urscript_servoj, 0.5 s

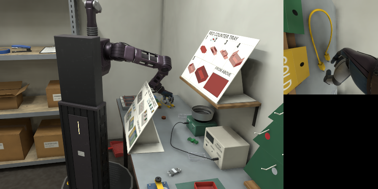R joints 67 54 -117 89 34 -80 87, 413 -415 30, -40 -46 -79, 81 -59 -7, 12, tips 14 22 90, 14 57 91, 5 36 62, -8 34 55, -18 33 50. Torso joints 693. Base. Camera -1157 -751 705, 88 32 -35, 34 -94 1
servoj([1.1773, 0.9344, -2.0354, 1.5546, 0.5851, -1.3992, 1.5154])
rq_move(217)
set_thumb([0.014, 0.022, 0.090])
set_index([0.014, 0.057, 0.091])
set_middle([0.005, 0.036, 0.062])
set_ring([-0.008, 0.034, 0.055])
set_little([-0.018, 0.033, 0.050])
set_torso([0.693])
set_base([0.000, 0.000, 0.0000])

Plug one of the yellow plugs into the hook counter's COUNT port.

servoj([1.1171, 0.8425, -2.0702, 1.4389, 0.5696, -1.3698, 1.5548])
set_thumb([0.014, 0.022, 0.091])
set_index([0.015, 0.057, 0.092])
set_base([0.000, 0.000, -0.0001])
